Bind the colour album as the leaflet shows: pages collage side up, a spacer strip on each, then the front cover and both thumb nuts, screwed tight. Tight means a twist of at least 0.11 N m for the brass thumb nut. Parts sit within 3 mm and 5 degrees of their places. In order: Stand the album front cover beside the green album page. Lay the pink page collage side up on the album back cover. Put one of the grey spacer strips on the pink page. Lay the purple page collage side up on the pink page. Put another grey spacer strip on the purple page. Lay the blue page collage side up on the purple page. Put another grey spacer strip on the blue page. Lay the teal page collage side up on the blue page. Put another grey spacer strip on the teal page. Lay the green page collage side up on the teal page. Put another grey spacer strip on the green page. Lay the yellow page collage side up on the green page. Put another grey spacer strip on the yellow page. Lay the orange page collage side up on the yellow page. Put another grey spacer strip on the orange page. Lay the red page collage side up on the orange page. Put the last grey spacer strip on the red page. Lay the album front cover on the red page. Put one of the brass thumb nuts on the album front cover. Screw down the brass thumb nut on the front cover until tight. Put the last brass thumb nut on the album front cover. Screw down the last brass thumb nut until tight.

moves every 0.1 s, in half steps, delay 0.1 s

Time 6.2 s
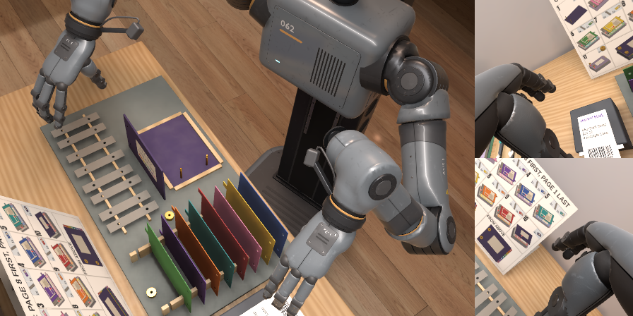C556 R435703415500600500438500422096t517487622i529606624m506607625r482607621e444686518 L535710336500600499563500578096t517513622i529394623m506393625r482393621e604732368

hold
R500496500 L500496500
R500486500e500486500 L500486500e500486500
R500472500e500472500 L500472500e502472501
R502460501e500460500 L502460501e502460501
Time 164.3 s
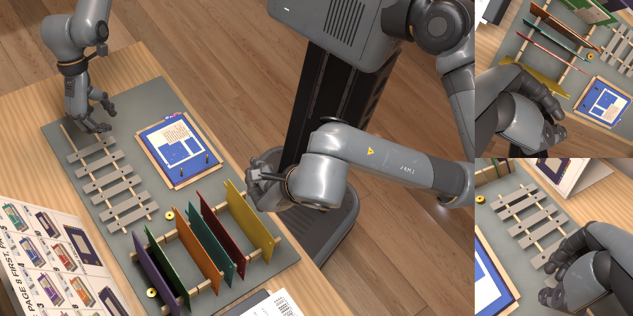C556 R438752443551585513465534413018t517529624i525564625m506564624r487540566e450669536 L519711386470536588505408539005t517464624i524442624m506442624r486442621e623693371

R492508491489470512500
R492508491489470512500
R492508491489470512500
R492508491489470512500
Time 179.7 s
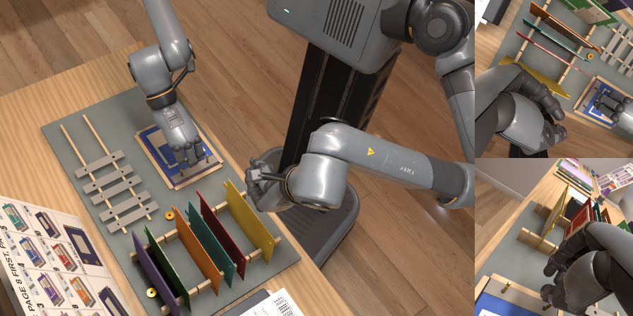C556 R487751420518598494541487410005t517537623i525559624m506557624r487540566e453691530 L519711386470536588505408539005t517464624i524442624m506442624r486442621e623693371

R493486484498530483500t501511496i500494498m500494497r500500497
R493488484497530485500t500498501i500500501m500501501r500500501
R493488484497532485500t500500501i500501500m500501500r500500501
R491486483498532483500t500505498i500498499m500498499r500500498
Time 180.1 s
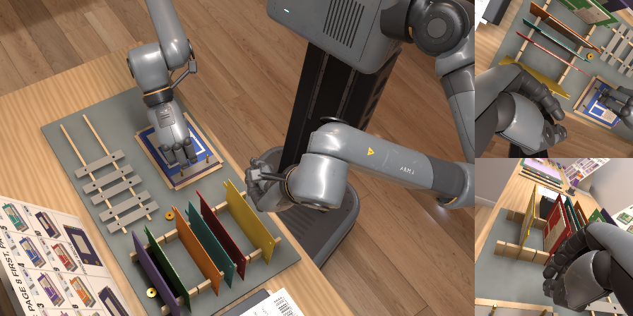C556 R486748417527596489521483404000t518540622i524557624m506555624r487540566e455694532 L519711386470536588505408539005t517464624i524442624m506442624r486442621e623693371

R492486482495532484500t499497501i500501501m500502501r500500501
R494488483497532485500
R494486485497532485500i500502501r500500502
R494486485497532485500t500497501
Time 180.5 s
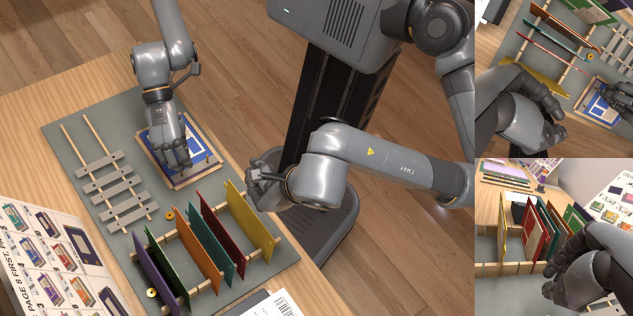C556 R485744412536591478491480402005t516537623i525558625m506558625r487540567e462702536 L519711386470536588505408539005t517464624i524442624m506442624r486442621e623693371

R494488485497532485500m500501500
R495488484497530485500
R495488484498530483500
R494488485498532483500
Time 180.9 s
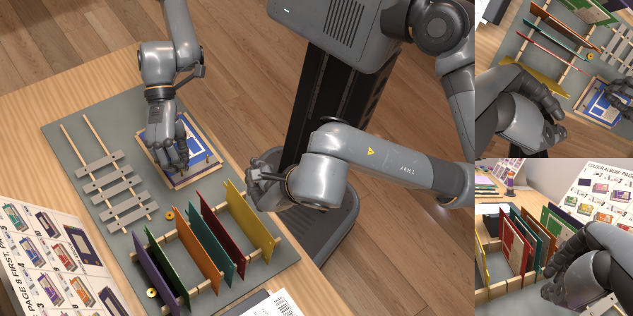C556 R484742408541585468467481408007t517535624i525559625m506558625r487540567e471711536 L519711386470536588505408539005t517464624i524442624m506442624r486442621e623693371

R494488485497532485500
R495488484497532485500
R496488482497532485500
R498492478497528485500
